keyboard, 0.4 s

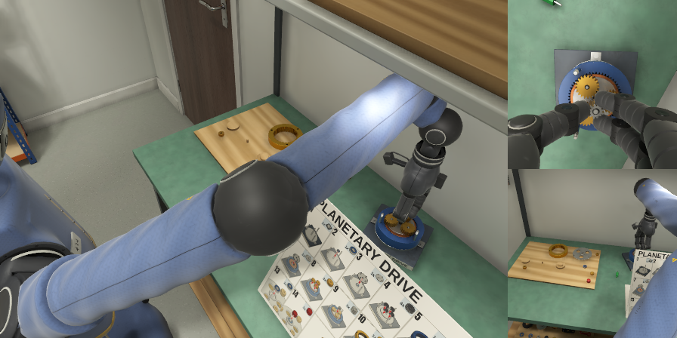R 352 734 576, 0 100 0, 63 0 78, 3, tips 0 -14 176, 15 12 178, -15 12 178. Base. Camera 844, -1 71 71, 100 2 0

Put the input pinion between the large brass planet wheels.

> f16 x3 middle 0 2 1
